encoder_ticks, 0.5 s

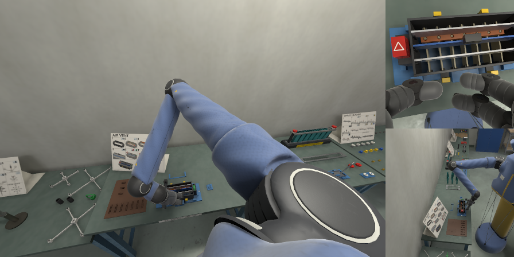R joints 94 19 -135 133 -74 -30 -25, 479 -201 81, 17 -28 -94, -67 -74 10, 16, tips 0 -21 158, 15 22 160, -15 14 158. Torso joints 905. Base. Camera 124 -62 879, 61 -52 -60, -65 -76 0
3113,2261,509,3558,1205,1711,1765,16,0,-21,158,15,22,160,-15,14,158,905,0,0,2048

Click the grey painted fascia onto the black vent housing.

3202,2406,463,3628,1264,1707,1614,106,0,-68,177,15,69,178,-15,64,178,900,0,0,2048
